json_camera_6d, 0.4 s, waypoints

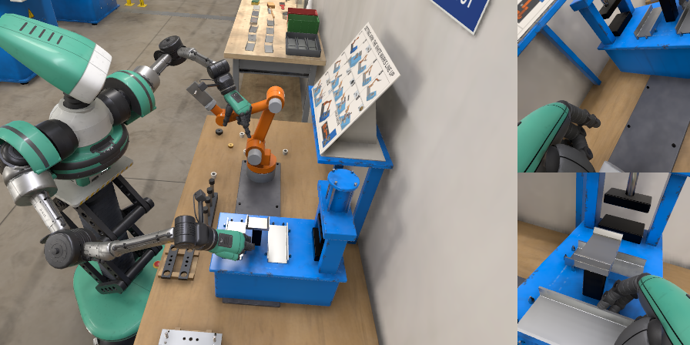R -74 209 1006, -2 38 93, 100 8 -1, 54, tips 15 13 124, 23 82 126, 6 82 125, -10 43 56, -22 42 51. L -80 -160 1278, -7 78 62, -80 -42 44, 71, tips 15 12 123, 16 -105 124, 6 -44 76, -10 -40 66, -21 -39 60. Base. Camera 1005, 6 -76 -64
{"right": {"position": [-0.074, 0.209, 1.006], "rotation": [0.075, -0.924, 0.376, 0.997, 0.077, -0.010], "gripper": 0.054, "thumb": [0.015, 0.013, 0.124], "index": [0.023, 0.082, 0.126], "middle": [0.006, 0.082, 0.125], "ring": [-0.010, 0.043, 0.056], "little": [-0.022, 0.042, 0.051]}, "left": {"position": [-0.080, -0.160, 1.278], "rotation": [-0.600, 0.465, -0.651, -0.797, -0.417, 0.437], "gripper": 0.071, "thumb": [0.015, 0.012, 0.123], "index": [0.016, -0.105, 0.124], "middle": [0.006, -0.044, 0.076], "ring": [-0.010, -0.040, 0.066], "little": [-0.021, -0.039, 0.060]}, "base": [0.000, 0.000, 0.000]}

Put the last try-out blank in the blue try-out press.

{"right": {"position": [-0.073, 0.208, 1.006], "rotation": [0.076, -0.924, 0.374, 0.997, 0.077, -0.010], "gripper": 0.057, "thumb": [0.015, 0.011, 0.125], "index": [0.023, 0.084, 0.126], "middle": [0.006, 0.084, 0.125], "ring": [-0.010, 0.043, 0.056], "little": [-0.021, 0.041, 0.052]}, "left": {"position": [-0.080, -0.160, 1.277], "rotation": [-0.600, 0.465, -0.651, -0.797, -0.417, 0.437], "gripper": 0.072, "thumb": [0.015, 0.013, 0.123], "index": [0.015, -0.106, 0.124], "middle": [0.006, -0.044, 0.075], "ring": [-0.010, -0.041, 0.065], "little": [-0.022, -0.039, 0.060]}, "base": [0.000, 0.000, 0.000]}
